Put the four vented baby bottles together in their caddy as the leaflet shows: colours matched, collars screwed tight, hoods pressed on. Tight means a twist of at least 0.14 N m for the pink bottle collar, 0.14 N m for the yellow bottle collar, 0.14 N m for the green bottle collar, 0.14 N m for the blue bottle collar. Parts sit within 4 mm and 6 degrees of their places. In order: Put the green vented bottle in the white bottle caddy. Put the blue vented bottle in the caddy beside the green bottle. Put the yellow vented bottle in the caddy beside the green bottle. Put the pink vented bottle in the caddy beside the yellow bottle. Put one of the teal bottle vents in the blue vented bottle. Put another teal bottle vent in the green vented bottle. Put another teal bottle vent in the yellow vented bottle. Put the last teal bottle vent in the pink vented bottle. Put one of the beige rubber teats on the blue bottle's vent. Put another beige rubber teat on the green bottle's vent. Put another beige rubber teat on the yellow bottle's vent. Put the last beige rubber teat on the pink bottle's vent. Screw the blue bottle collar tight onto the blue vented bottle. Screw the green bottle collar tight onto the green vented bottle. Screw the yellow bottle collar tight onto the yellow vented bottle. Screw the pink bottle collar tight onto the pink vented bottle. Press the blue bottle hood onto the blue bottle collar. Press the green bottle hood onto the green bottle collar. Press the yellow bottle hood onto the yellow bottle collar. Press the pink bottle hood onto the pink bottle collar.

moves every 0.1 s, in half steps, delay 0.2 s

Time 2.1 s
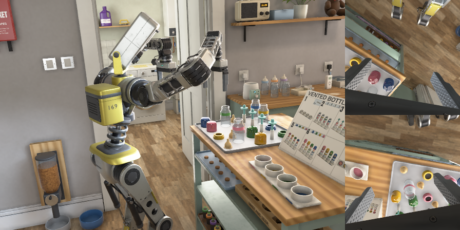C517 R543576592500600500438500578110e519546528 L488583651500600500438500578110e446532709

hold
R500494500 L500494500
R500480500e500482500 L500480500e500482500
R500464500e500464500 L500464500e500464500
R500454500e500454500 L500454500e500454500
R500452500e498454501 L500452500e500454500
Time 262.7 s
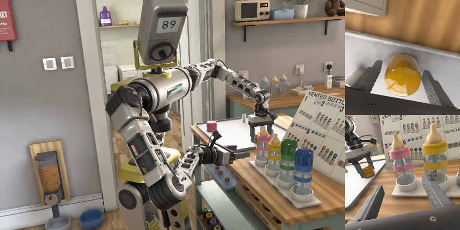C517 R562627536588514545546500411070e491614443 L599647608500600501403500476074e548562649

L500498500500500500460
L500498500500500500460
L500500500500500500460
L500500500500500500490
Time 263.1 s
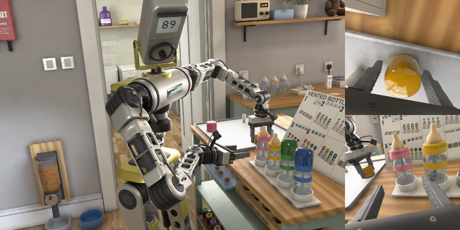C517 R562627536588514545546500411070e491614443 L599647608500600501403500476058e548562649

L500496500500500500490
L500470500500500500490
L500440500
L498418494e480494510
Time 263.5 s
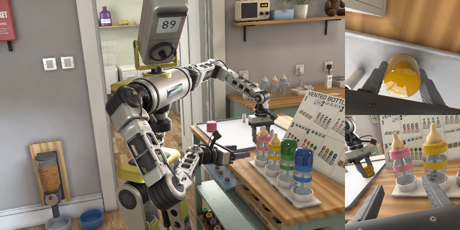C517 R562627536588514545546500411070e491614443 L599647608500600501403500476055e548562649

L498408484e484498511
L495408466e499500502
L494414450500502500500e516500491
L493428431
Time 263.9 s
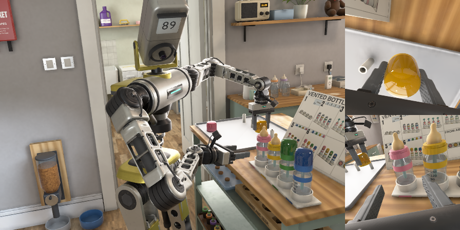C517 R562627536588514546546500411070e492614442 L599631606500600500403501476055e544561651

L493440417501504502500
L491448407
L490454403498504501500
L488456404498504501500e565492449
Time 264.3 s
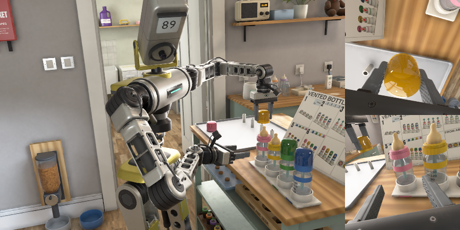C517 R562627536588514545546500411070e491614443 L597615592500600501403501477055e551561648

L488456406500504500500e563486441
L490456405500504500500
L492460403
L493464400500504500500
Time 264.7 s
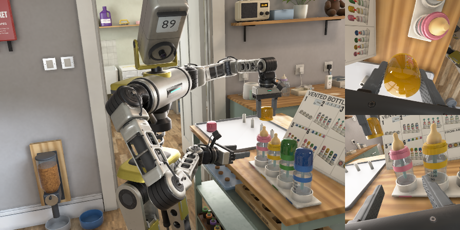C517 R562627536588514545546500411070e491614443 L594604569500600501402501480055e565560637

L493470400500504500500
L495476400498504501500
L495484400
L496492402500504500500
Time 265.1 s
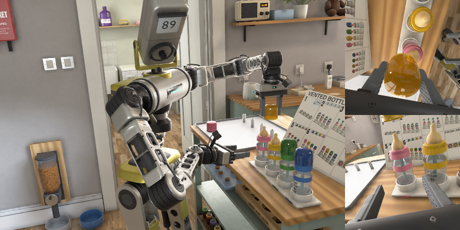C517 R562627536588514545546500411070e491614443 L593596548500600501401500483055e578557619

L494504410
L494528441
L496544476
L497534497
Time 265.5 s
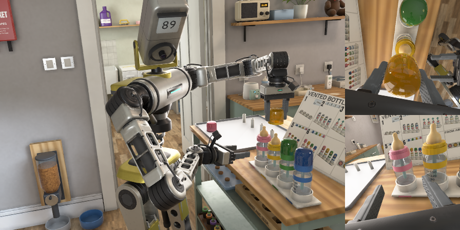C517 R562627536588514545546500411070e491614443 L591596528500600501401500485055e585556599

hold
hold
hold
L499524498
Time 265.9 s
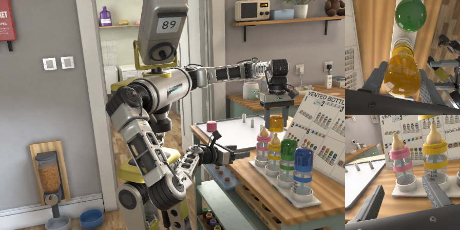C517 R562627536588514546546500411070e491614443 L591601526500600501401500485055e586558597

L499546498e500514506
L500552500e500514506
L501542502
L500530500
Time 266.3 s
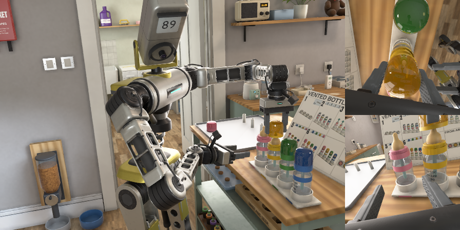C517 R562627536588514545546500411070e491614443 L591608526500600501401500485055e586560597

L502520499
L499512498
L499508498
L498508499
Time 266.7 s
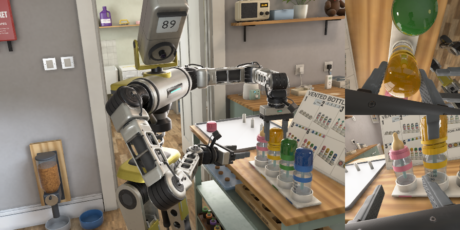C517 R562627536588514545546500411070e491614443 L591614526500600501401500485055e586563598

L498512501
L498514501
L500512500
L498510501500502500500
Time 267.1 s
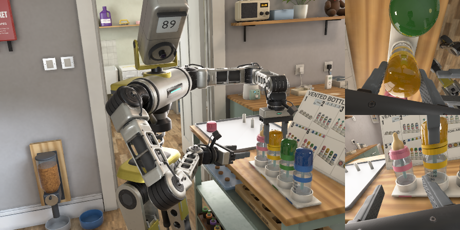C517 R562627536588514545546500411070e491614443 L591616526500600501401500485055e586564598

L498510501
hold
L498510501
hold
L500504500
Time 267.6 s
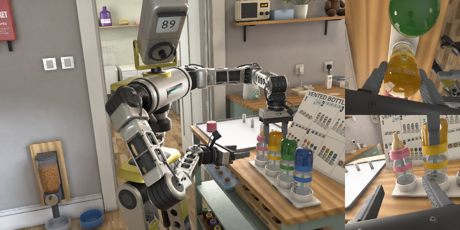C517 R562627536588514545546500411070e491614443 L591616526501600500401501486055e586564598

L500500500
L502494499
L502490499
L502490499
hold
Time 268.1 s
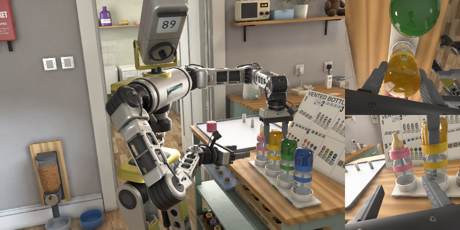C517 R562627536588514545546500411070e491614443 L591615526500600501401500486055e586564598

hold
hold
L500506500
L502512499
hold
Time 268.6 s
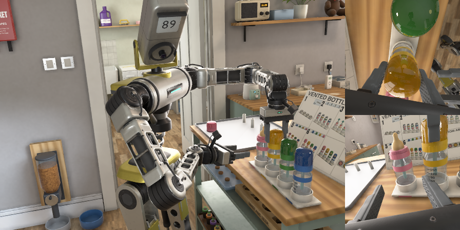C517 R562627536588514545546500411070e491614443 L591615526500600500401500486055e586563597

L500502500500500500515
L500502500500500500514
hold
hold
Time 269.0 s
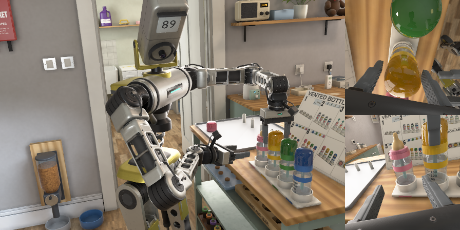C517 R562627536588514545546500411070e491614443 L591616526500600501401500486070e586564597

L500494500
L502468499
L502436501
L500412515
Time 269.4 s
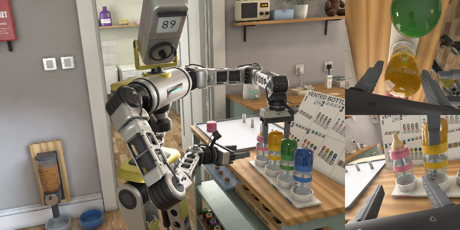C517 R562627536588514545546500411070e491614443 L591615526500600501401500486069e586564597

L497404534500498500505
L490428563500492500500
L487464589500486500500
L489502603500484500500
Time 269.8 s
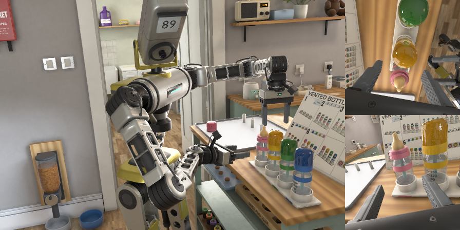C517 R562627536588514546546500411070e491614443 L591597531500600500401500485074e585557600

L491524608500484500500
L491532608501484502500
L491530608502484501500
L488528607502486499500
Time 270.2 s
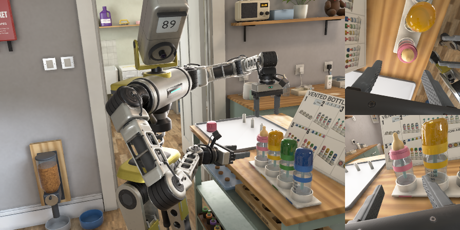C517 R562627536588514546546500411070e491614443 L589597550501600500403500475074e578558620

L488528607500486500500
L491528608500484500500
L495530607502484501500
L497532609502486501500
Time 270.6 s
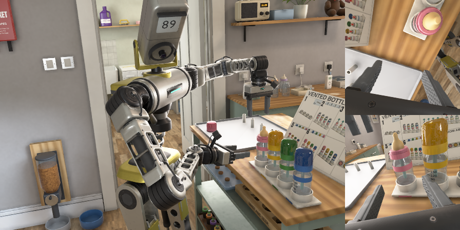C517 R562627536588514546546500411070e491614443 L586604576500600499407500462074e561560640

L498532611500486500500e403502548
L493530608500484500500e407504538
L489526603500484500500e412502528
L483528602500486500500e414496520
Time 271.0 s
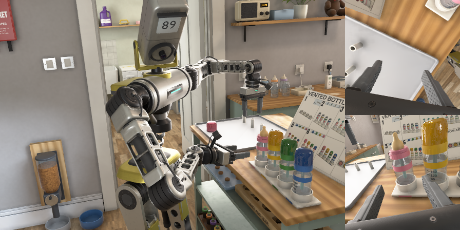C517 R562627536588514546546500411070e491614442 L586611600500600500412500452074e540560653

L475530603500484500500e413494514
L462532602502484499500e409494509
L453532600502484499500e405494503
L443530593500484500500e406498497
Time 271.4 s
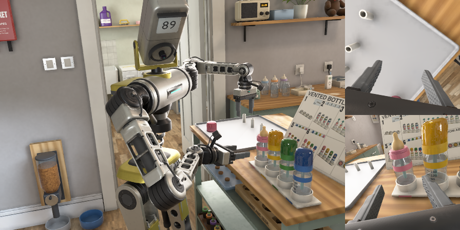C517 R562627536588514546546500411070e491614443 L581617622500600500418500442074e521560658

L434528583500484500500e406500491
L429528580502484499500e411498485
L426530579502486499500e417494479
L423528575500486500500e418498475
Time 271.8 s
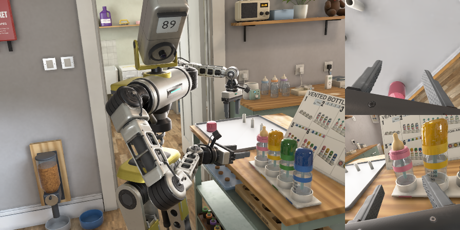C517 R562627536588514546546500411070e491614443 L568623642500600500426500433074e500559657

L422526569501486502500e430492474
L431522559501488502500e465432479
L448518545500490500500e500390484
L472510526e512422490
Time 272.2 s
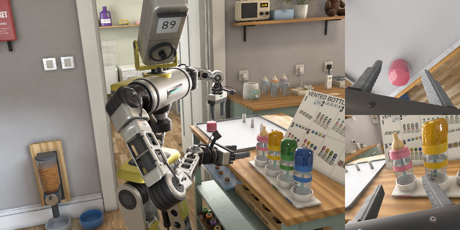C517 R562627536588514546546500411070e491614443 L552630657500600500433500426074e483558652

hold
L499500502
L500498500500498500500
hold
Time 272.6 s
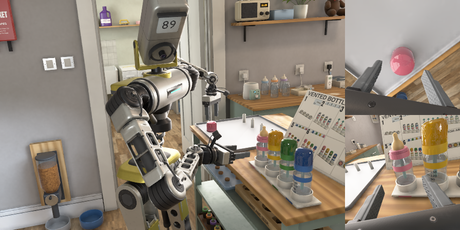C517 R562627536588514545546500411070e491614443 L546631662500600500436500423074e483543650

hold
L500526500e520488505
L499550502e542478511
L498560501e553478512
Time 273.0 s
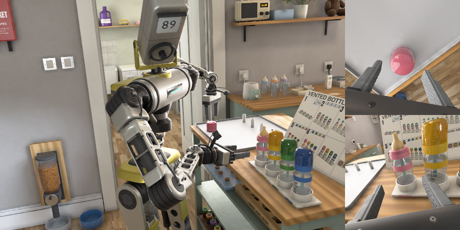C517 R562627536588514545546500411070e491614443 L546632662500600500436500423074e483543650

L498558499e553484512
L498544499e538496510
L500528500e519504507
L500514500
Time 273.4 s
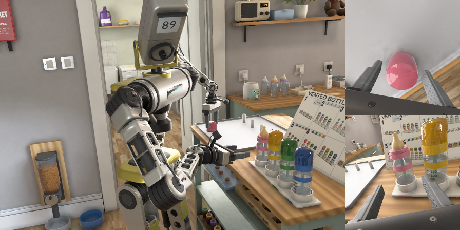C517 R562627536588514545546500411070e491614443 L546644662500600500436500423074e493539652

hold
hold
L500500500500500500460
L500500500500500500460
L500500500500500500460
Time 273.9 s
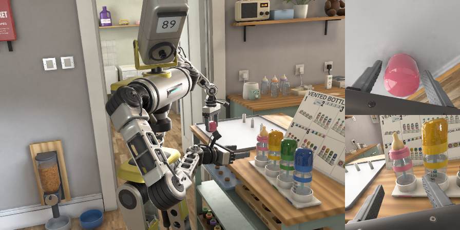C517 R562627536588514546546500411070e491614443 L546647662500600500436500423074e496540653

L499500498500500500490
L503498497500502500490
L524488483500504500490
L547478466500506500500
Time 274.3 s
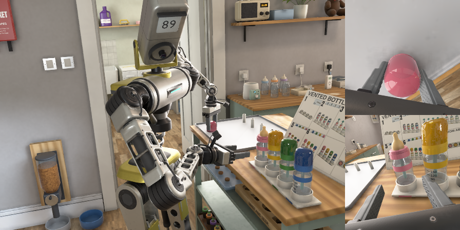C517 R562627536588514545546500411070e491614443 L546647662500600500436500423055e496540653

L566470453501508502500e533496505
L576464446500510500500e541506507
L577462439500510500500e543504507
L573462434500510500500e547506506
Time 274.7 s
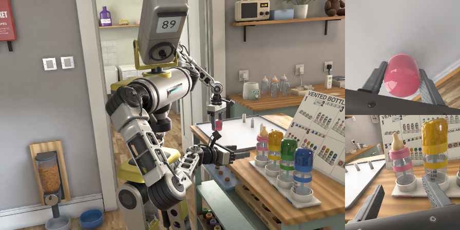C517 R562627536588514545546500411070e491614443 L555643656500600500433500426055e501539654

L569460429500510500500e547512506
L564458424500510500500
L554458417500512500500
L544456411500512500500
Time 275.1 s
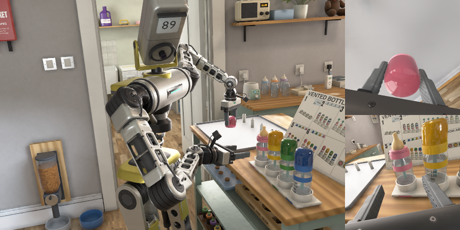C517 R562627536588514545546500411070e491614443 L571634642500600501428500431055e511541655

L533454408500510500500
L526454406498510501500
L516458402498510501500
L510460400500510500500
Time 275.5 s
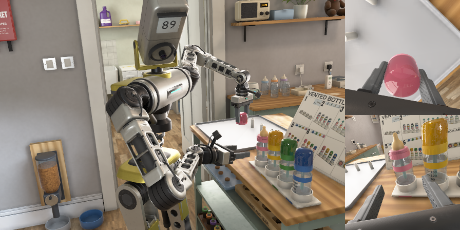C517 R562627536588514545546500411070e491614443 L580624623500600501422500437055e522544656

L509460398500512500500
L510460400498512501500
L508464402498510501500
L505464405500510500500
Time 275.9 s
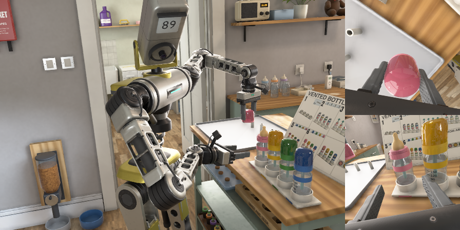C517 R562627536588514545546500411070e491614443 L583615601500600501417500444055e535551654

L502462404500510500500
L502458404500510500500e596548434
L506458403500510500500
L508458400500510500500e589522409
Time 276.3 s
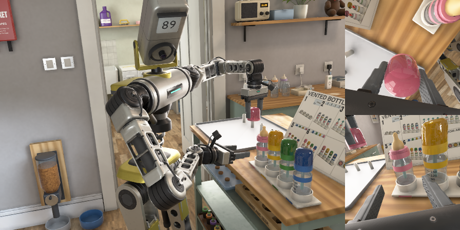C517 R562627536588514545546500411070e491614443 L584607580500600500413500450055e555563645

L506462401500510500500e576496408
L505470405500510500500e560472417
L503500429498508501500e535478447
L503530458
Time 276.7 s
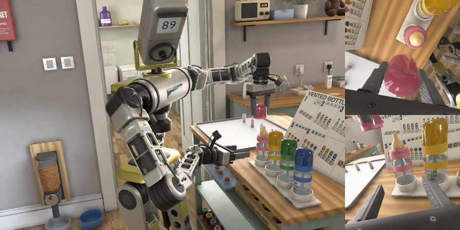C517 R562627536588514545546500411070e491614443 L586598559500600501410500457055e574567626

L503530482498502499500
hold
hold
hold
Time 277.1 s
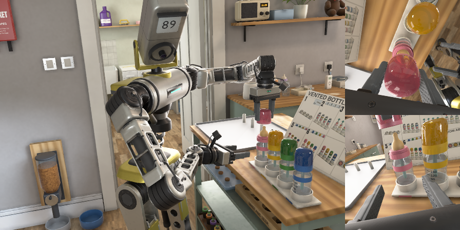C517 R562627536588514545546500411070e491614443 L586600549500600500408500460055e579565617

L501524498
L503546495
L501552498
L499544498500500500500
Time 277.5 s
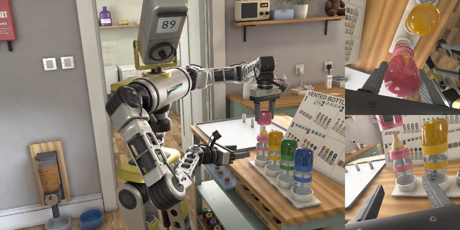C517 R562627536588514545546500411070e491614443 L586602548500600500408500461055e579566618

L498532499
L499520498
L499512498
L499510498
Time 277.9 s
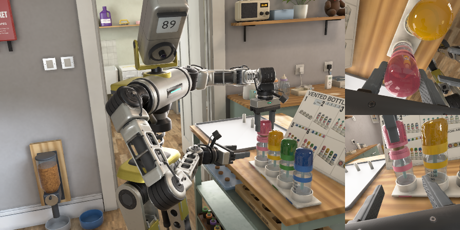C517 R562627536588514545546500411070e491614443 L586612548500600500408500460055e578569618

L499512498
L502514499
L500514500
L500514500
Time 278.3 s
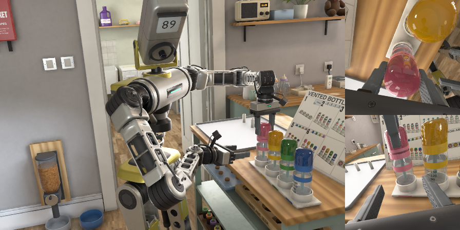C517 R562627536588514545546500411070e491614443 L586614547500600500408500460055e578570618

hold
hold
L500508500
L500500500
